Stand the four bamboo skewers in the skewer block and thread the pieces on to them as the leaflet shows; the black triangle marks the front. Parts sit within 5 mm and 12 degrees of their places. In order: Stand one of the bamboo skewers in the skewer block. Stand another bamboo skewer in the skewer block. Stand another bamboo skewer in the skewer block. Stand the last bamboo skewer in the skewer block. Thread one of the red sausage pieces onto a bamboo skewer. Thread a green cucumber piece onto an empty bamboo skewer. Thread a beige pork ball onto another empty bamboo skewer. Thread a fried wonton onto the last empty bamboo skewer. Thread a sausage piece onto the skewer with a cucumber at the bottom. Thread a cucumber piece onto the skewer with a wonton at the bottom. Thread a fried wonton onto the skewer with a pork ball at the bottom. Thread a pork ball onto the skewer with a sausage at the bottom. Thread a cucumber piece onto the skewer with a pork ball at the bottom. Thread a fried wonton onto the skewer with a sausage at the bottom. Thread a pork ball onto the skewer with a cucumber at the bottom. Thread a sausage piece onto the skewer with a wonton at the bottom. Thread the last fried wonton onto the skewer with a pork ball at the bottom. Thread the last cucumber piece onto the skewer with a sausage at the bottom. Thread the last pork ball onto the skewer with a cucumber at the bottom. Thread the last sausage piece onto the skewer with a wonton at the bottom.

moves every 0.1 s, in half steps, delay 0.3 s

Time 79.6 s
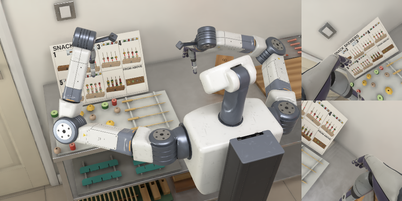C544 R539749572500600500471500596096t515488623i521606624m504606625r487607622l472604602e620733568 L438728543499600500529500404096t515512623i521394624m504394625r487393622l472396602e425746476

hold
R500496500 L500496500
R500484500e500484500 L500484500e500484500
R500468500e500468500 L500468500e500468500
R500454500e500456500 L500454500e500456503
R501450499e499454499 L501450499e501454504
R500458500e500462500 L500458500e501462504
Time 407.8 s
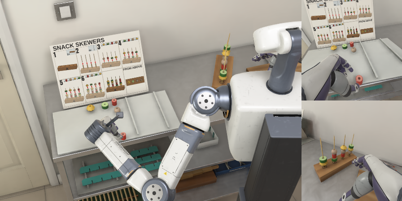C544 R624774594452588498470486594096t515488623i521606624m504606625r487607622l472604602e723731525 L461797516545587521542500409022t515479625i515427625m507457574r490460566l479461559e503771425

L510520504
L510520504
L510516504
L507512504
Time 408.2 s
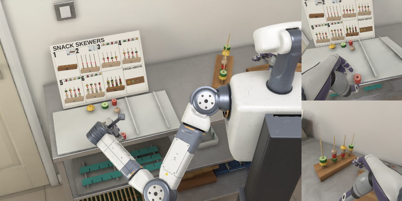C544 R624774594452588498470486594096t515488623i521606624m504606625r487607622l472604602e723731525 L463801517545587521542500409022t515479625i515427625m507457574r490460566l479461559e505773426

L504508504
L501504501
hold
hold
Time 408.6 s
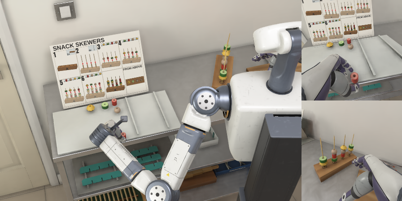C544 R624774594452588498470486594096t515488623i521606624m504606625r487607622l472604602e723731525 L465804518545587521542500409022t515479625i515427625m507457574r490460566l479461559e507774426

Lt500494500i500505500
hold
Lt500494500i500505500
Lt500494500i500505500
Lt500495500i500505500
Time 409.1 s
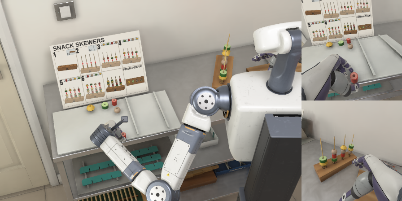C544 R624774594452588498470486594096t515488623i521606624m504606625r487607622l472604602e723731525 L465805518545587521542500409018t515476625i515430625m507457574r490460566l479461559e507774426

Lt500495500i500505500
Lt500499500i500501500
Lt500495498i500505498m500500499r500500499l500500499
Lt500492498i501507498m500500497r500500497l500500497
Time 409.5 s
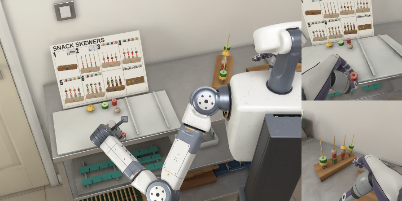C544 R624774594452588498470486594096t515488623i521606624m504606625r487607622l472604602e723731525 L465805518545587521542500409010t515470625i515435626m507457574r490460566l479461559e507774426

Lt500492498
Lt500492498i501507498m500500497r500500497
Li501508498m500500497r500500497l501499498
Lm500500497l501499498
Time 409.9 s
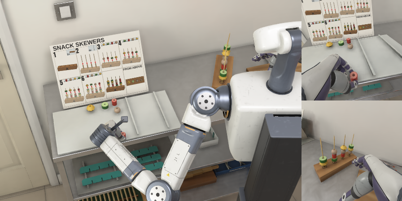C544 R624774594452588498470486594096t515488623i521606624m504606625r487607622l472604602e723731525 L465805518545587521542500409008t515469625i515436625m507457572r490460564l479461558e507774426

Lt501492498m500500497r500500497l500499498
hold
L501494499m500500497r500499498l500500498
L501486499
L501474499
L503460500m500499499r499499499l500499499
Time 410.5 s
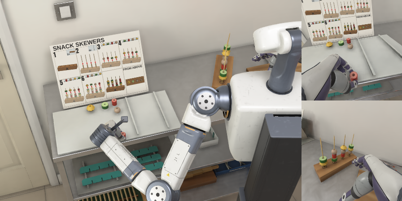C544 R624774594452588498470486594096t515488623i521606624m504606625r487607622l472604602e723731525 L465805518545587521542500409008t515469624i515436625m507457567r491460560l479460554e507774426

L504454507
L507454521
L512456542500502500500
L516458563500504500500
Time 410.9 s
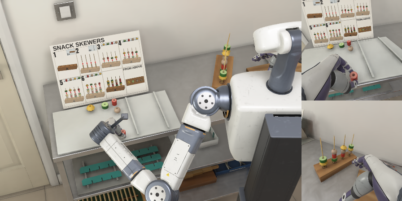C544 R624774594452588498470486594096t515488623i521606624m504606625r487607622l472604602e723731525 L465799518545587521542500409008t515469625i515436625m507456565r490459558l479460553e506773425

L521462585501504499500
L527468599501504499500
L531472600500506500500
L532474590500506500500
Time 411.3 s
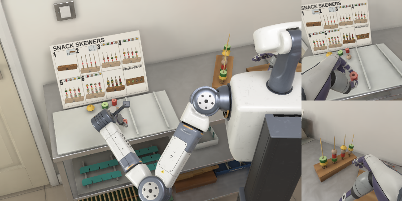C544 R624774593452588498470486594096t515488623i521606624m504606625r487607622l472604602e723731525 L468790526545587520541500409008t515469625i515436625m507456564r490458558l478459552e499771428

L535476584500506500500
L538480584500506500500
L541482587501506501500
L545484589501506501500e453474571
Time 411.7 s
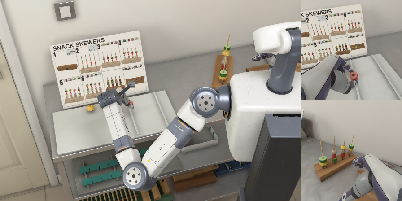C544 R624774594452588498470486594096t515488623i521606624m504606625r487607622l472604602e723731525 L475783549547587518536500407008t515469624i515436625m507456564r490458558l478459552e483769445

L549486587500508500500
L551486583501510499500
L555486576501510499500
L559484569501508501500
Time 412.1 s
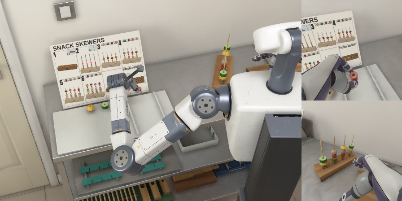C544 R624774594452588498470486594096t515488623i521606624m504606625r487607622l472604602e723731525 L483779566547587516532500405008t515469624i515436625m507456564r490458558l478459552e475765457

L562482554501510501500
L568480539501510499500
L572478529501512499500
L575472523501514499500
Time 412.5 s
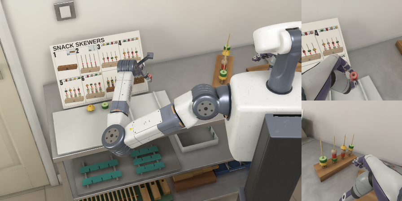C544 R624774594452588498470486594096t515488623i521606624m504606625r487607622l472604602e723731525 L495776582548587512525500403008t515469624i515436625m507456564r490458558l478459552e467757473

L577464519501516499500
L579460516500518500500
L581460515500518500500
L582458516501518499500
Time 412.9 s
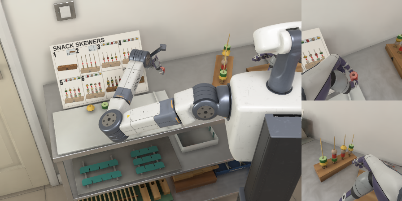C544 R624774594452588498470486594096t515488623i521606624m504606625r487607622l472604602e723731525 L510771589549587508516500401008t515469624i515436625m507456564r490458558l478459552e464752485

L582458516500518500500
L584460514500518500500
L585464513501518499500
L586466514501516499500
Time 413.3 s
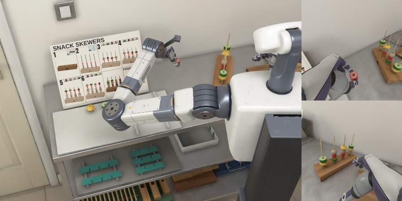C544 R624774594452588498470486594096t515488623i521606624m504606625r487607622l472604602e723731525 L528762593550587502503500400008t515469624i515436625m507456564r490458558l478459552e467752499

L585470516500514500500
L586476517500514500500
L585482516500512500500
L582484516500510500500
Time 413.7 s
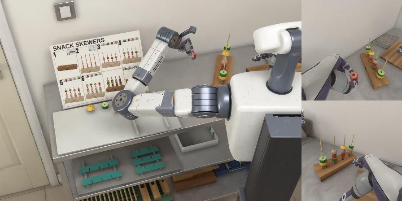C544 R624774594452588498470486594096t515488623i521606624m504606625r487607622l472604602e723731525 L546754595549587495490501401008t515469624i515436625m507456564r490458558l478459552e475756516

L569490512500506500500
L555496506
L542500499501502499500
L530504495
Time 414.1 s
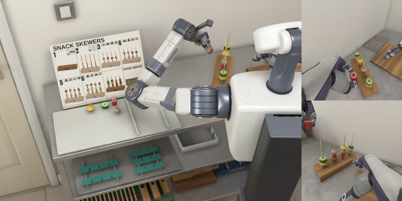C544 R624774594452588498470486594096t515488623i521606624m504606625r487607622l472604602e723731525 L565750599548587491480500402008t515469624i515436625m507456564r490458558l478459552e487757531

L518504496
hold
hold
hold
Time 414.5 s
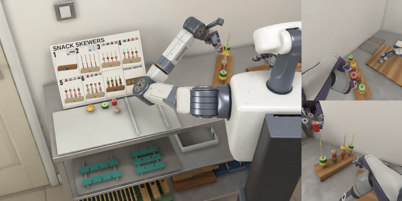C544 R624774594452588498470486594096t515488623i521606624m504606625r487607622l472604602e723731525 L574750599548587490479501402008t515469624i515436625m507456564r490458558l478459552e493757536

hold
L506500500
L513500498
L517500497
L520500497
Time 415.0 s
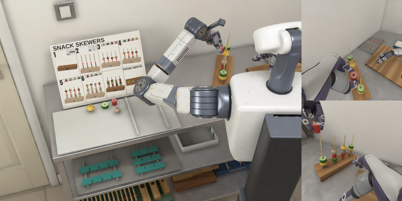C544 R624774594452588498470486594096t515488623i521606624m504606625r487607622l472604602e723731525 L576750599549587490479501402008t515469624i515436625m507456564r490458558l478459552e494758537

L520502497
L516502496
L511504497
L506506500
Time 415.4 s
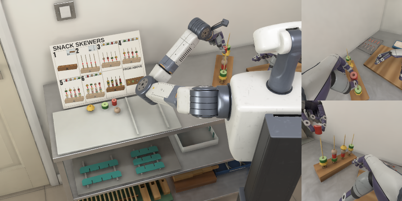C544 R624774594452588498470486594096t515488623i521606624m504606625r487607622l472604602e723731525 L580750598549587490479501402008t515469624i515436625m507456564r490458558l478459552e496758538

L503508500
L501510499
L500512500
L499514501
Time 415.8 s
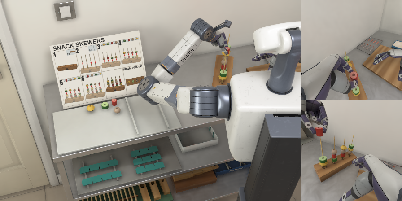C544 R624774594452588498470486594096t515488623i521606624m504606625r487607622l472604602e723731525 L582751598549587490479501402008t515469624i515436625m507456564r490458558l478459552e497759539

L497514500
L497512500
L500510500
L501512501
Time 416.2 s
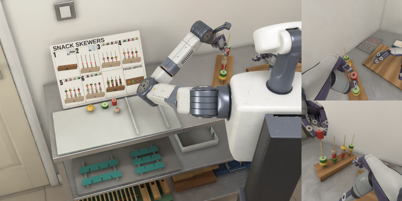C544 R624774594452588498470486594096t515488623i521606624m504606625r487607622l472604602e723731525 L582754598549587490479501402008t515469624i515436625m507456564r490458558l478459552e497760538

L501512501
L500512500
L500512500
L499512501
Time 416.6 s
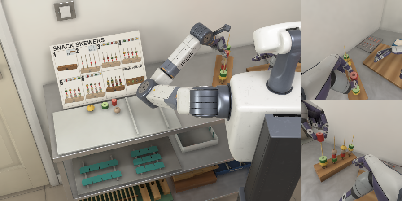C544 R624774594452588498470486594096t515488623i521606624m504606625r487607622l472604602e723731525 L581757598549587490479501402008t515469624i515436625m507456564r490458558l478459552e497761537

L499512501
L500512500
hold
hold
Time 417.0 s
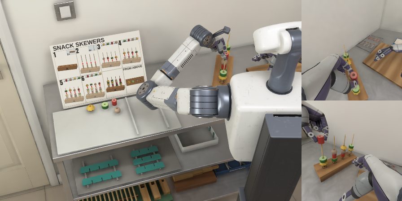C544 R624774594452588498470486594096t515488623i521606624m504606625r487607622l472604602e723731525 L581759598549587490479501402008t515469624i515436625m507456564r490458558l478459552e497762535

L500500500
hold
L500502500
L500506500
L499514501
L499522501
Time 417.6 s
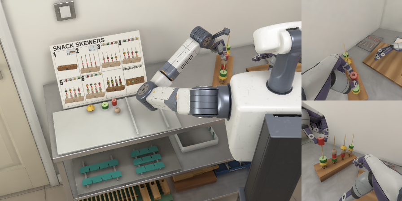C544 R624774594452588498470486594096t515488623i521606624m504606625r487607622l472604602e723731525 L581760598549587490479501402008t515469624i515436625m507456564r490458558l478459552e496763535

L500528500
L500534497
L500538497
L501538499
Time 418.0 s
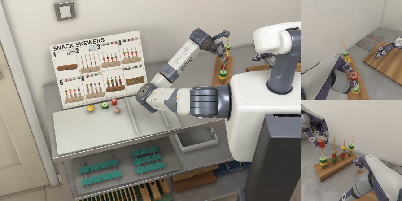C544 R624774594452588498470486594096t515488623i521606624m504606625r487607622l472604602e723731525 L581764598549587490479501402008t515469624i515436625m507456564r490458558l478459552e496764534

L501536501
L501534501
L501532499
L500524497
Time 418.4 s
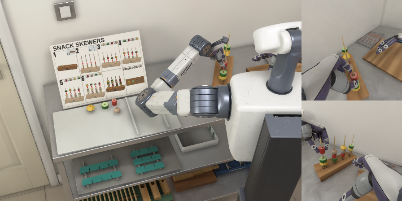C544 R624774594452588498470486594096t515488623i521606624m504606625r487607622l472604602e723731525 L581772598549587490479501402008t515469624i515436625m507456564r490458558l478459552e496768530

L499516499
hold
hold
hold
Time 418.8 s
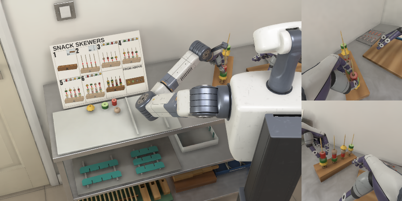C544 R624774594452588498470486594096t515488623i521606624m504606625r487607622l472604602e723731525 L582778598549587490479501402008t515469624i515436625m507456564r490458558l478459552e496770527

Lt500496499i501504499
Lt500499500i500501500
Lt500502500i500498500
Lt500504500i500496500
Lt500508500i500494500m500500502r500500502l500500502
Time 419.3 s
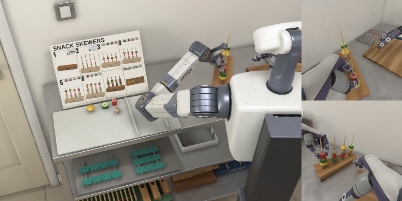C544 R624774594452588498470486594096t515488623i521606624m504606625r487607622l472604602e723731525 L581778598549587490479501402008t515469624i515436625m507456564r490458558l478459552e496770527

Lm500501506r500501504l500500503
Lt500504500i500498500m499501507l500501503
Lm499500506r500500504l500500503
L497500500m499500504r500499503l500500502
